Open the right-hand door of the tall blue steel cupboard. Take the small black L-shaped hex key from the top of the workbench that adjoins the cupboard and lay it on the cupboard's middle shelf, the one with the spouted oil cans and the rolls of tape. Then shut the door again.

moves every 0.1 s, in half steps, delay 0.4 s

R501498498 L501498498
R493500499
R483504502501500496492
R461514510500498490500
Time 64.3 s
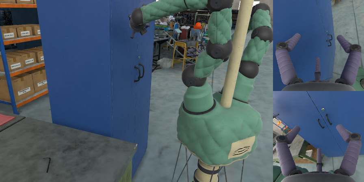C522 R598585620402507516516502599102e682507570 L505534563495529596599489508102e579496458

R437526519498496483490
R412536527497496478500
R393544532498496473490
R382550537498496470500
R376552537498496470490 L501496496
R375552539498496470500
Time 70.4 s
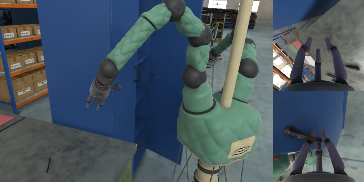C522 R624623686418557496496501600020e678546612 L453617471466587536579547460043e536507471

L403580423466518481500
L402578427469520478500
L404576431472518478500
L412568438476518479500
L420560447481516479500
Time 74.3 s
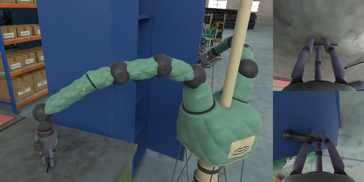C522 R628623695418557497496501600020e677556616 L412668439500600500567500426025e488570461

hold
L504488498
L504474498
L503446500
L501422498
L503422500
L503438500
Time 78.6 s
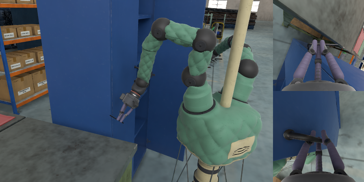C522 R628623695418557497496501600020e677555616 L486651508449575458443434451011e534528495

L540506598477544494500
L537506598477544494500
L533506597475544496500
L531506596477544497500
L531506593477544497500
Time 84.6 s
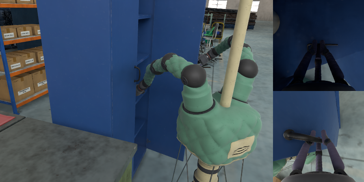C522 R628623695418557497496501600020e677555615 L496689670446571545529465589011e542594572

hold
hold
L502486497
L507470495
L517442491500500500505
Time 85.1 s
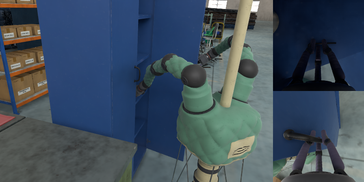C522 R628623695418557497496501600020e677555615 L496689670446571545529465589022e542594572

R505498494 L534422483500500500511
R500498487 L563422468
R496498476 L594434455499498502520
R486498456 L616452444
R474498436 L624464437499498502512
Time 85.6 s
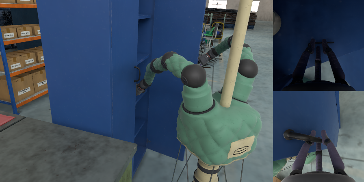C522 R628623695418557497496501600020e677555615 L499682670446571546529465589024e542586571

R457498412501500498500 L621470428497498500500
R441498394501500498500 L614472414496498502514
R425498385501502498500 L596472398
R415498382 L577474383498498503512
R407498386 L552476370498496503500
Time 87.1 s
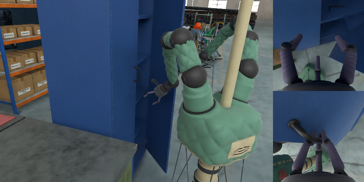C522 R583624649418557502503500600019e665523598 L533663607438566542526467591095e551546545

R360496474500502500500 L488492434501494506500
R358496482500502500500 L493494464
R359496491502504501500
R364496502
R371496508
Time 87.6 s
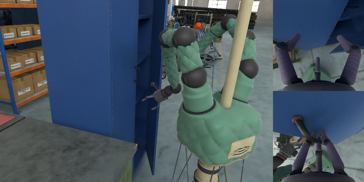C522 R555624640418557503504501600018e648524598 L529661584433562540523466591102e547542535

R390496513501502498500
R412496515
R439496513503502500500
R465496508
hold
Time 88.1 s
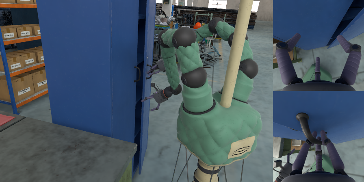C522 R527624640418557504506501600017e630530598 L528661582432562539523467592102e547542535

R506498499
hold
hold
hold
hold
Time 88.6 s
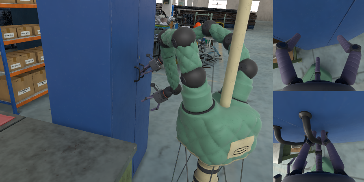C522 R518624641419558505506500600017e623533598 L528661582432562539523467592102e547542535

hold
L503496500
hold
L504496501
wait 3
R507498501500502500528
hold
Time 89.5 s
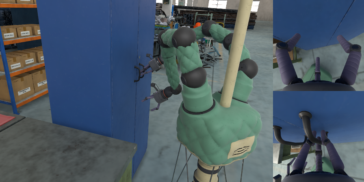C522 R518624641418558505506500600017e623533598 L529661583432562539523467592102e547542535

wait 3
R504496498
hold
hold
R502496497500500500507
R512490497
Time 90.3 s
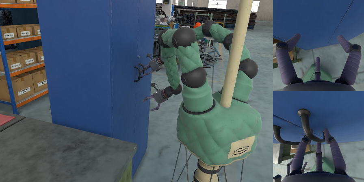C522 R518624642419558506507500600046e623533598 L529661583432562539523467592102e547542535

R525480497500500500522
R549464496
R572448493502500501535
R587436493
R590436492500498500520
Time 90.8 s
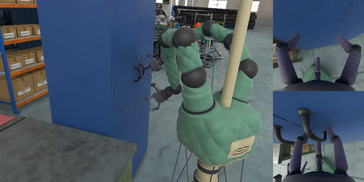C522 R520623642419558506507500600060e624532598 L529661583432562539523467592102e547542535

R575446493
R553462494
R529478495
R514490496
R504494498500500500500
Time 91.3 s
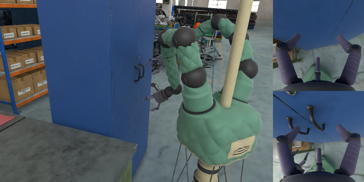C522 R534613641418557506507499600102e635523595 L529661583432562539523467592102e547542535

R502496497
hold
hold
hold
hold
R501496496
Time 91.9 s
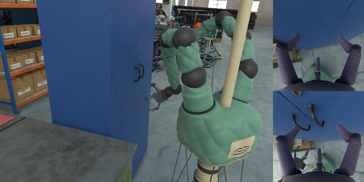C522 R539609640418558506507500600102e641518593 L529661583432562539523467592102e547542535

hold
hold
R502496497
hold
hold
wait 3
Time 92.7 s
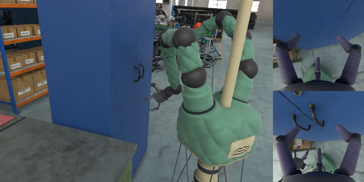C522 R539609640418558506507500600102e641518593 L529661583432562539523467592102e547542535

hold
hold
hold
hold
hold
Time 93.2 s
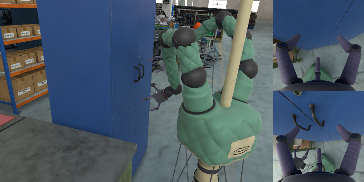C522 R539609640418558506507500600102e641518593 L529661583432562539523467592102e547542535

done
